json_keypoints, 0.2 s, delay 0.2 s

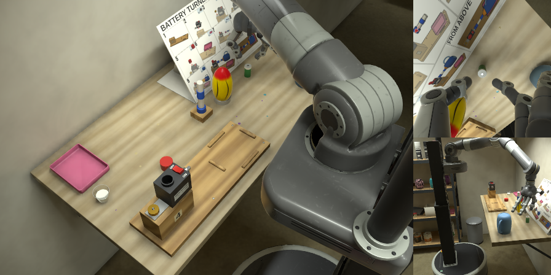R 519 -505 104, -2 1 -100, -90 -43 1, 43, tips 0 -34 175, 30 122 159, 0 32 178, -30 125 157. Base. Camera 2 567 1056, 36 -53 -77, -85 -52 -3
{"arm": {"points": [521.3, -506.9, 224.1, 548.0, -491.8, 103.8, 490.7, -519.1, 104.4], "thumb": [0.0, -34.4, 175.5], "index": [30.3, 122.1, 159.4], "middle": [0.0, 32.3, 177.9], "ring": [-30.3, 124.6, 156.9]}, "base": [0.0, 0.0, 0.000]}

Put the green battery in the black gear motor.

{"arm": {"points": [521.2, -507.4, 218.9, 549.0, -493.5, 98.7, 491.3, -520.4, 99.1], "thumb": [0.0, -34.5, 175.4], "index": [30.3, 125.4, 156.1], "middle": [0.0, 32.7, 177.8], "ring": [-30.3, 125.3, 156.7]}, "base": [-0.1, 0.0, 0.000]}
